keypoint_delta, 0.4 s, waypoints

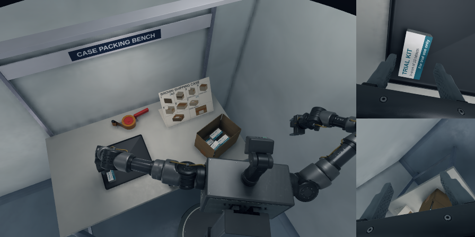R 728 1277 788, 4 93 37, -9 38 -92, 80. L -441 1572 615, 0 100 0, 92 0 39, 64. Base. Camera 1649, 1 83 55, 100 -2 0

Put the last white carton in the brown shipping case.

R500500500 L502547497500500499500500499 B500500500
